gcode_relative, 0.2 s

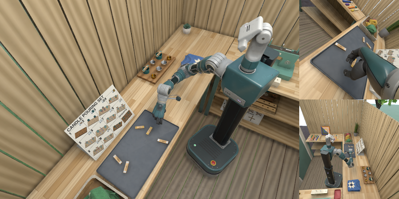R 417 -249 91, -1 0 -100, 87 49 -1, 28, tips 15 25 124, 24 69 125, 7 69 125, -10 40 66, -21 39 59. Base. Camera 835 265 1187, -34 -51 -79, -78 62 -6

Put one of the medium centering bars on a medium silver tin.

G91 G1 X30.3 Y37.9 Z-2.7 A0.4 B0.2 C2.8 S28.4
